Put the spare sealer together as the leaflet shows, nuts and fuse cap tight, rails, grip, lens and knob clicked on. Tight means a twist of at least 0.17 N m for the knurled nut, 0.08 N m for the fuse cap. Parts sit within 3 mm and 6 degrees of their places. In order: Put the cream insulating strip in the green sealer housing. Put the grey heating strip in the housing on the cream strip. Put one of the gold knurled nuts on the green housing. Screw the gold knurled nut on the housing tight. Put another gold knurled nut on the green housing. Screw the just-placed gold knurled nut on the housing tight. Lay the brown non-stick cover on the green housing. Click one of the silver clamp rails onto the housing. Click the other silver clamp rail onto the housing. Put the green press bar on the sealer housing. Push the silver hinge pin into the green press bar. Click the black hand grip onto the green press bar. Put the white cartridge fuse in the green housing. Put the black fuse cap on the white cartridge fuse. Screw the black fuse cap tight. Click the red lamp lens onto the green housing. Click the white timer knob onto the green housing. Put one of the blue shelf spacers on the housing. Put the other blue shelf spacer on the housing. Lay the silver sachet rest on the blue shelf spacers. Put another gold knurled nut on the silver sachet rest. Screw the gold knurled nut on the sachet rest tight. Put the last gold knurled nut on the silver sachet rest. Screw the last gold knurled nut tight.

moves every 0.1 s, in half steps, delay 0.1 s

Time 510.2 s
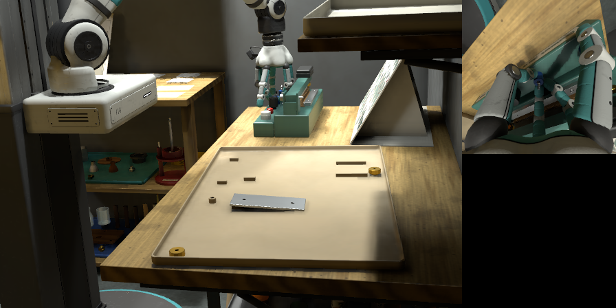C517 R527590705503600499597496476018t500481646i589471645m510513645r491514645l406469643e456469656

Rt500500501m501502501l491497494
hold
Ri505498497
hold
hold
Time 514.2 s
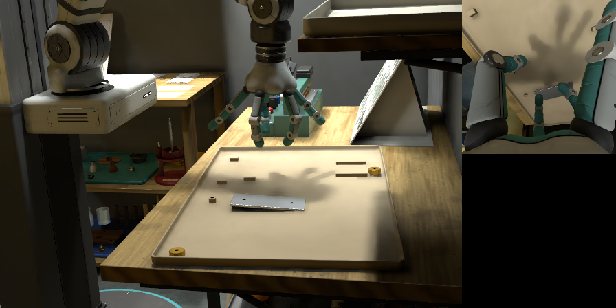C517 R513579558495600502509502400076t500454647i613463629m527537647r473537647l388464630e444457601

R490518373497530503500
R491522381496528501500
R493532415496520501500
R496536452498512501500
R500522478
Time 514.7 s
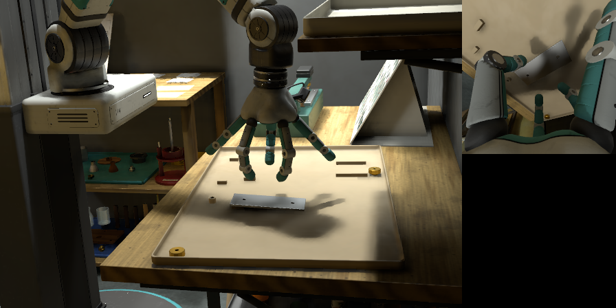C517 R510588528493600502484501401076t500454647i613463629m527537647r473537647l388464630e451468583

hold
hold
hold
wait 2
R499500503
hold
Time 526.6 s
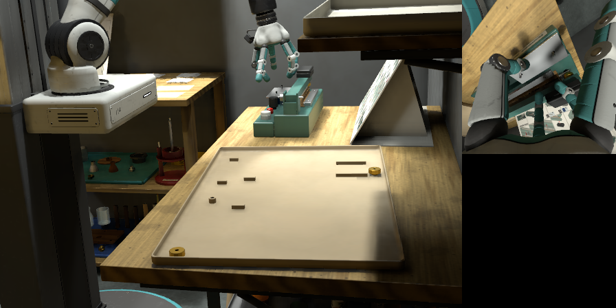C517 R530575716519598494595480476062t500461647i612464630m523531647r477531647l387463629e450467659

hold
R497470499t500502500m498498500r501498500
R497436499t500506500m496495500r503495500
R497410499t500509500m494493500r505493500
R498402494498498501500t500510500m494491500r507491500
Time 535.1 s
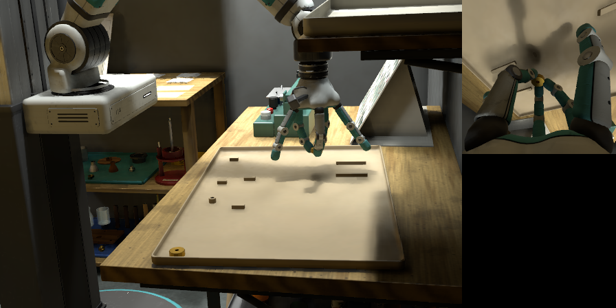C517 R533590579501600499501501600017t500483647i589471645m508512646r490514647l401468641e457464605

R454470621500568500500m490485489
R460468625501572502500
R463466626503570501500
R464466623502570499500
R465468621502570499500
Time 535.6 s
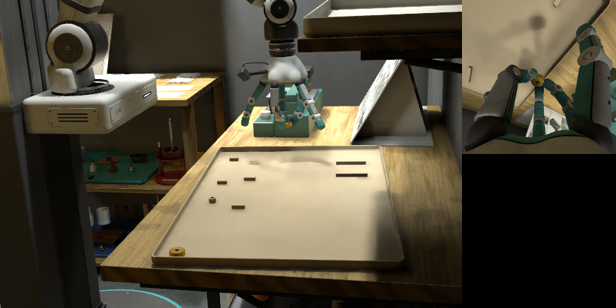C517 R523582613501600498562501579017t500483647i589471645m508512646r490514647l401468641e443454619

R466468623502570499500
R470468621502570499500r512479486
R475468619502570499500
R482468619502572499500
R490466619504572499500
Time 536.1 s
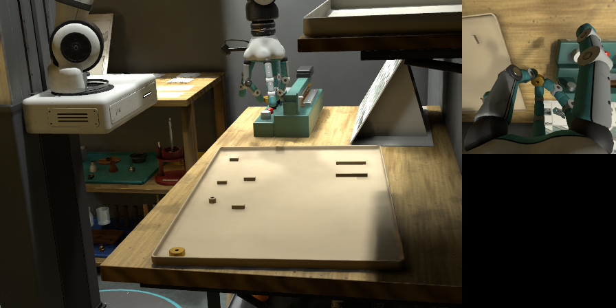C517 R515574645501600497597499524017t500483647i589471645m508512646r490514647l401468641e434451628

R499464620504572499500
R506466622502574499500
R513466622502576499500t499524485m491485490r511479486
R522464622503578497500
R528462622503580497500
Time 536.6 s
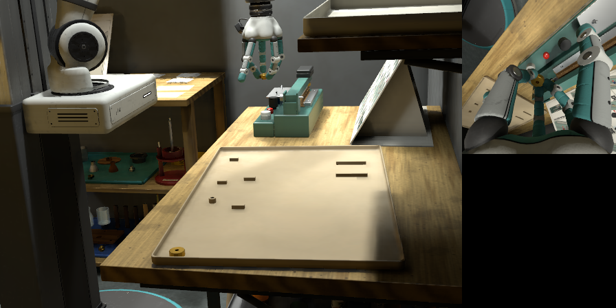C517 R518566675501600497592498461017t500483647i589471645m508512646r490514647l401468641e437453635

R531462625503580497500
R534462626503582497500
R534464626503584497500
R532470623503582497500
R529490613503576497500t499524484m492485490r511478485
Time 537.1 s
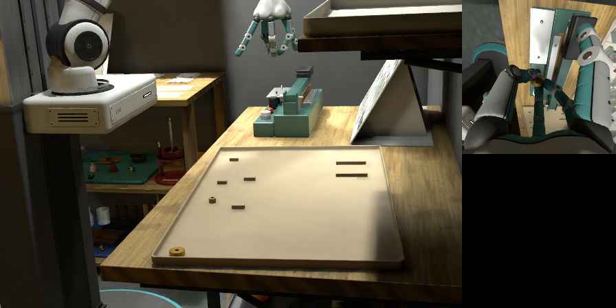C517 R527556710502600497538496408017t500483647i589471645m508512646r490514647l401468641e447461651

R524518596502564499500
R515554556503538501500
R505580519503514503500
R500586500503504503500
R499580496503500503500
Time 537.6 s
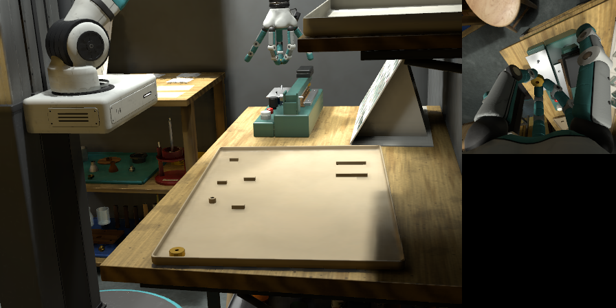C517 R532569727499600497500497400017t500483647i589471645m508512646r489514647l401468641e458476664

R497558497t499524485m493485491
R497536499501500502500t499524485
R497514499t499522486m495486492r510480486
Rt499517490i499500500m497490495r508483490
Rt499517490
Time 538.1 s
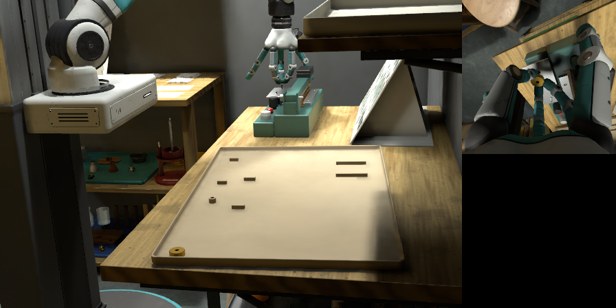C517 R532581727497600498500498400017t500483647i589471645m509512646r489514647l401468641e461481667

Rt499518490
Rt499518490
Rt499518489i501500500
R497496499t499519489m495490494
Rt499519489r508482489
Rt499519488
Rt499520488r509482489
Rt499520487m494489493r509481488
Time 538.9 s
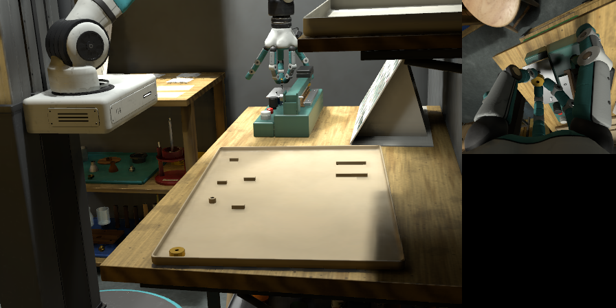C517 R532580727497600498500498400017t500482647i589471645m509512646r489514647l401468641e461481667

Rt499521487
R497502497t499521487r510481487
R499508496501500502500t499521487m494488493r510480487
R499512496t499522486m493488492
R499514498t499522486r511480486
R497510499t498523486m493487492r511479486
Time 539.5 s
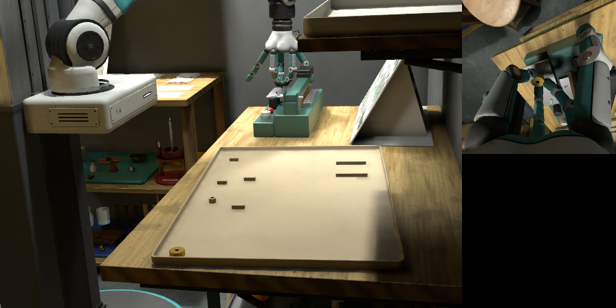C517 R532583727496600498500498400017t500483647i589471645m509512646r489514647l401468641e462481667

Rt498523485
R497498499502500499500t498523485
Rt498524485m492486491r512478485
Rt499523485r512479485
Rt499511494m496493496r506489494l499500500
Rt500499500m500500501r499500500
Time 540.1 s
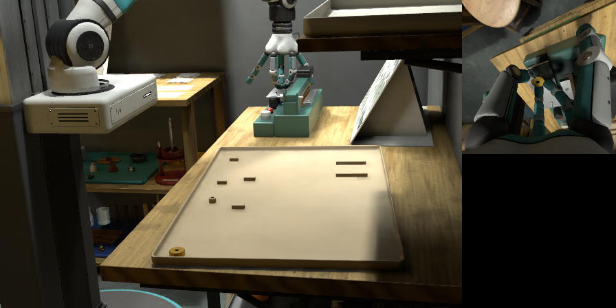C517 R532584727496600499500499400017t500483647i589471645m509512646r490514647l401468641e462482667

Rm500501500
Rm501501500r499500500
Rt500500499r499500499l501500501
Rt500499499m501501499r499501499
Rt500496499m503503499r497503499l501500501
Rt500496500m503503499
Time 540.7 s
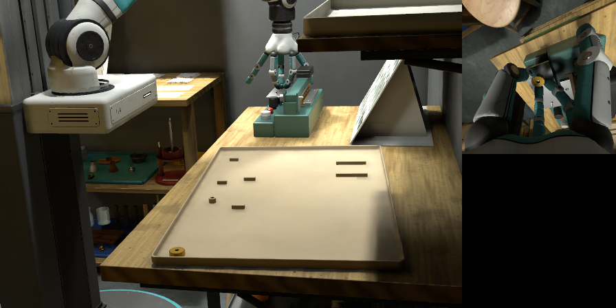C517 R532584727496600499500499400023t500480646i589471645m510514646r488516647l401468641e462482667

Rt500498500i503499499m502503500l498499499
Ri513496492r500501500l493498495
Ri513496492l491497493
Ri513496492l493498495
Ri512496491l491497492
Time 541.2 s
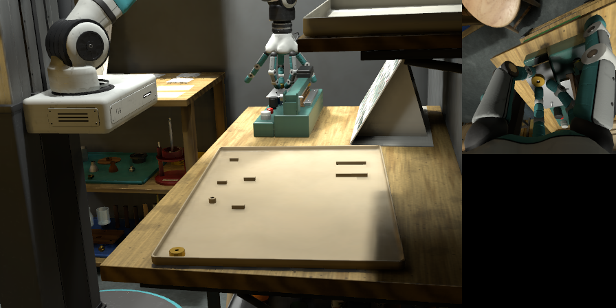C517 R532584727496600499500499400029t500477646i602467638m513517646r486519647l395466636e462482667

Ri510497492
Ri507498494
R497492497500500494500l496499496
R493484498499500485500i502499498
R491478499499500481500
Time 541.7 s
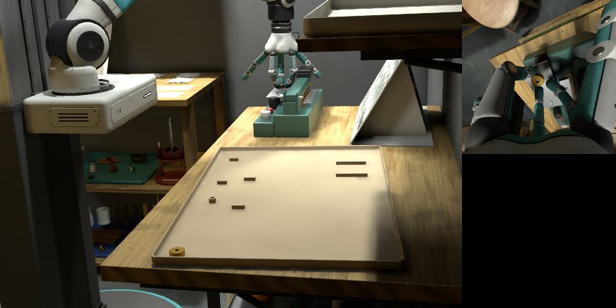C517 R532583726500600498500498400029t500477646i612464630m513517646r486519647l388464630e461481667

R492478501498500479500
R496484500498500484500
R496492500
hold
hold
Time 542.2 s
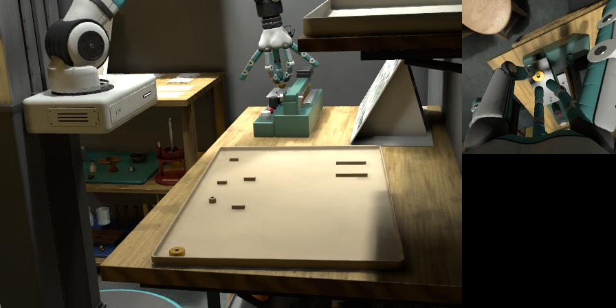C517 R532580727512599497500497400029t500477646i612463629m513517646r486519647l387464629e455475665

R499498498494456502500t500501501m500499501r501498500
R499498498488412502500t500504501m498497501r503496500
R497498499488398502500t500505500r503496500
R497498499488396502500t500506500m496495500r503495500
R499498496488396502500t500506500r503495500
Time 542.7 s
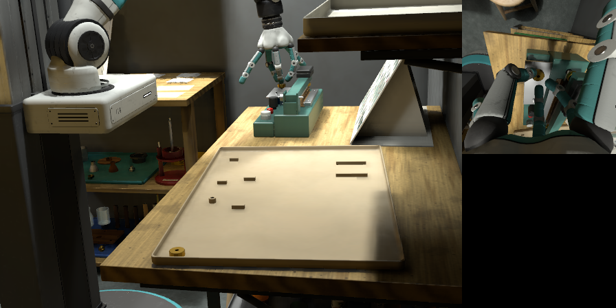C517 R532580727512599497558491419022t500481647i612463629m511515647r489516647l387464629e456475666

R497498497488396502500t500506497i499500501m496495497r503495497l501500501
R497498499486396503500t500501500i501500500m499498500r501499500l500499500
R497500499486396503500t500501500m499499500r501499500l500499500
R497508499488396502500t500499501l499500500
R499514498490412502500
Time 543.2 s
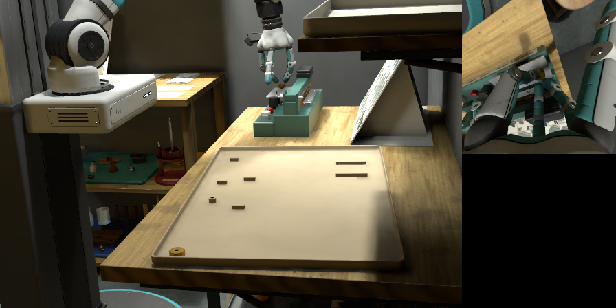C517 R532581727512599497598488515012t500486647i612464630m508511647r491512647l387463629e456475666

R499512498498484501500
R499508498508562499500
R499508498512600498500t500499501
R499506498512606498500
R501506497512606498500t500498502
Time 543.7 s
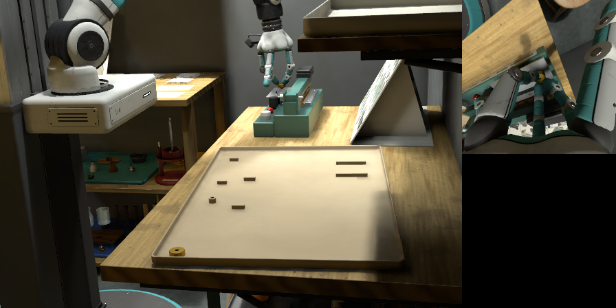C517 R531582727512599497597488481012t500487645i612464630m509512647r492511647l388464630e456476666

R501506497513608495500
R501506497513608495500
R501508497512606498500t500497502
R501506497512606498500
R501506497514608497500
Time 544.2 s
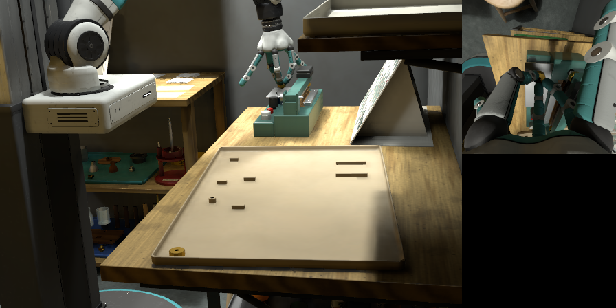C517 R531582727512599497537493407012t500487646i612464630m508512647r492511646l388464630e456476666

R499502498507560497500
R499492498496476500500
R499488498490418502500
R499488498488398502500
R499492496488396502500t500501499
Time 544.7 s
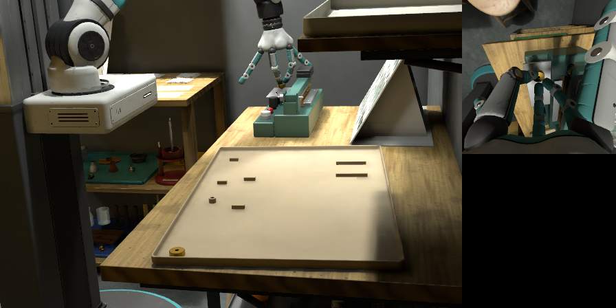C517 R532580727512599497540492409013t500485648i612464630m508511647r492511647l388464630e456475666

R497496499488396502500
R497498499488396502500
R497498499486396503500
R497500499486396503500
R497510499488396502500
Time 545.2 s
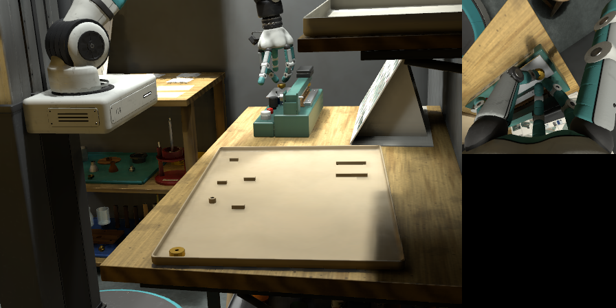C517 R532580727512599497599488495012t500486647i612464630m508511647r492511647l388464630e456475666

R499516498490410502500
R499510498498484501500
R499506498508562499500
R499506498512598498500m501500500
R499506498512606498500
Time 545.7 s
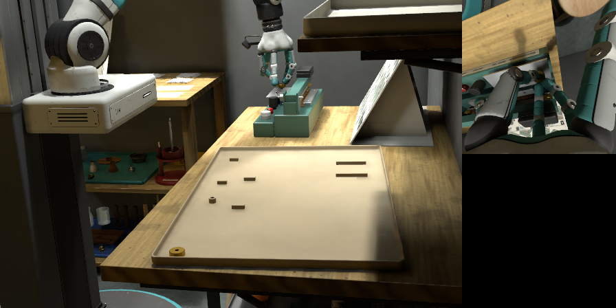C517 R531582727512599497599488501012t500486646i612464630m508511647r492511647l388464630e456476666

R499506498512608498500
R499506498514608497500t500499501
R499506498513606495500
R499506498513606495500
R499506498514608497500t500499501
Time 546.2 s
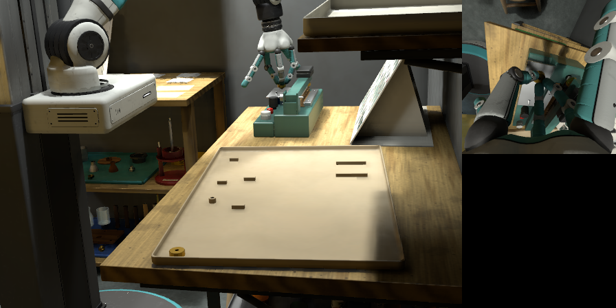C517 R531582727512599497546492411012t500486646i612464630m509512647r492511646l388464630e456476666

R501506497514608497500
R501500497508560499500
R499492498496474501500r499500501
R499486498490418502500
R499488498488400502500
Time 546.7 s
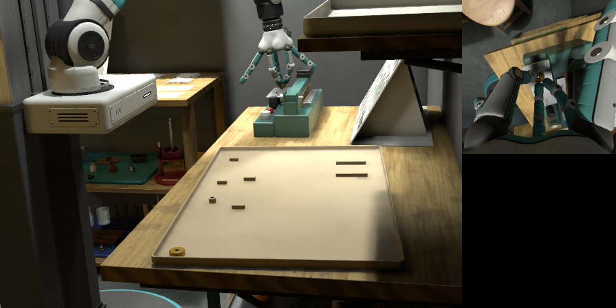C517 R532581727512599497522494403013t500485647i612464630m509512647r492511647l388464630e456476666

R497494497488396502500t500501500
R497498499488394502500
R497496499488396502500
R499498498486396503500
R499500498486396503500
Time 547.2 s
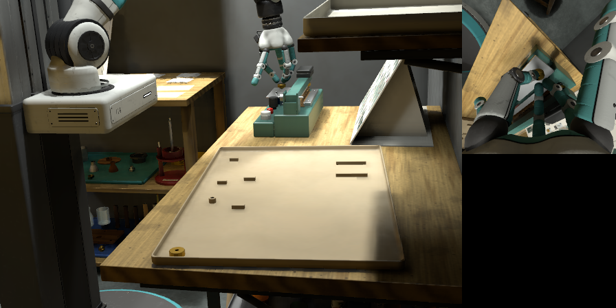C517 R532580727512599497596488475012t500486647i612464630m509512647r491511647l388464630e456475666

R497508499488396502500
R497514499490410502500
R497512499498484501500
R499508498508562499500
R501508497512598498500t500498501m499500500
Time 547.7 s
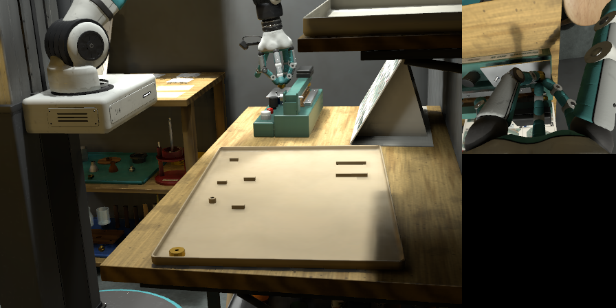C517 R531582727512599497599489510011t500488646i612464630m509512647r491511647l388464630e456476666

R501508497511606496500t500497501
R501508497511608496500
R501508497514608497500t500496501
R501506497514608497500t500496502
R501506497513606495500
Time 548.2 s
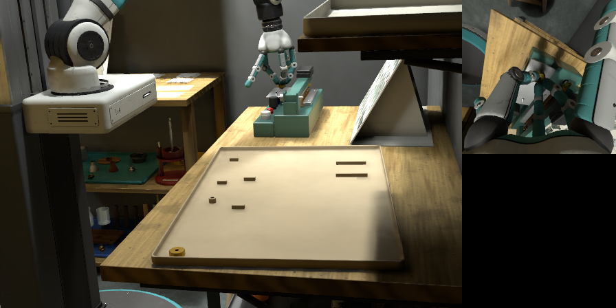C517 R531582727512599497569490429011t500487645i612464630m508512647r492511647l388464630e456476666

R499506498513606495500r500501500
R499506498514608497500t500497502
R499500498508560499500
R499492498496476501500t500497502
R499486498490418502500
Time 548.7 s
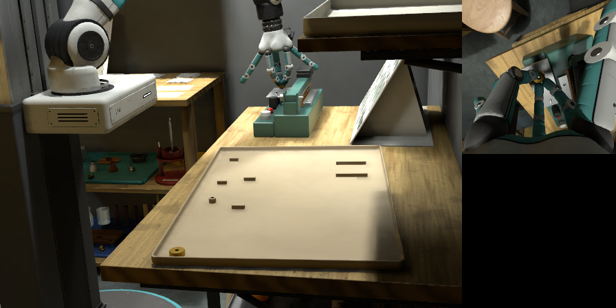C517 R531582727512599497505497400013t500485647i612464630m508512647r492511646l388464630e456476666

R499488498488398502500t500500501
R499494498488396502500t500502499
R497498499488396502500
R497498499488396502500
R497496499488396502500t500501499
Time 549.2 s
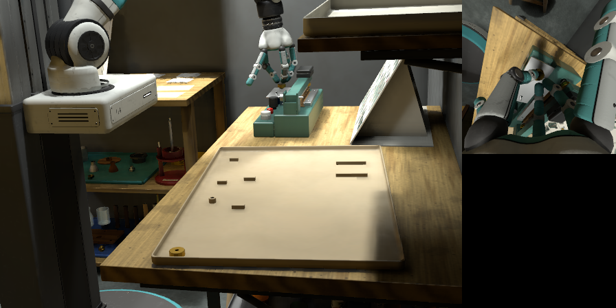C517 R532580727512599497589488456013t500485647i612464630m508512647r492511647l388464630e456475666

R497498499488406502500
R497498499492444501500
hold
R499496498500498500500
hold
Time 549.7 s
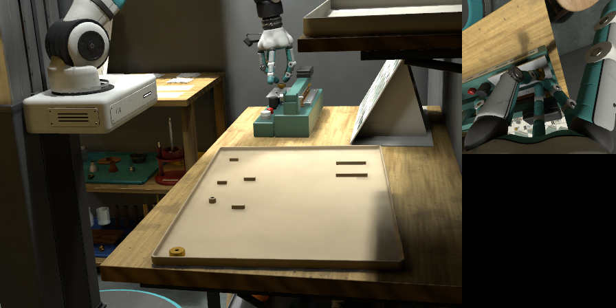C517 R532580727512599497599488500012t500486646i612464630m508512647r492511647l388464630e456475666

hold
R497508499496456500500
R498516501490422502500
R497514499496476501500
R499508498508556499500
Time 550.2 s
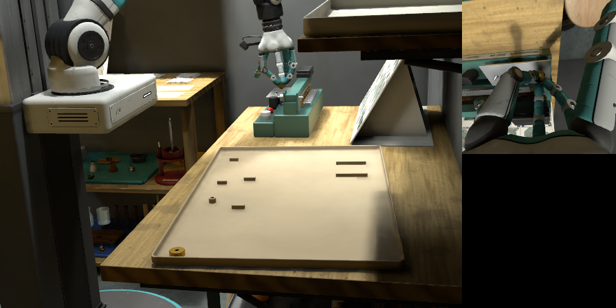C517 R532582727512599497594490531012t500487646i612464630m508512647r492511647l388464630e456476666

R499506498512596498500
R499506498511606496500t500498502
R500506500513608495500
R501506497514608497500
R501506497514606497500t500497502
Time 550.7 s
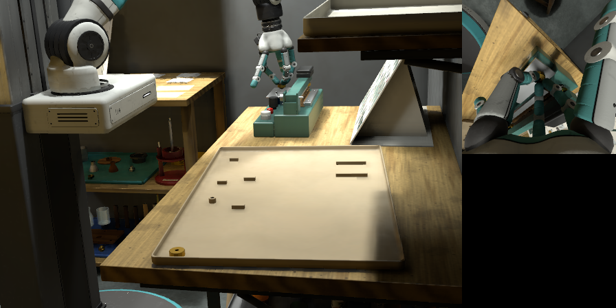C517 R531582727512599497583488446011t500488646i612464630m508512647r492512647l388464630e456476666

R501506497513606495500t500496502
R501506497511608496500
R501506497512608498500t500496502
R499502498508566499500t500496502
R499492498500484500500r499499501
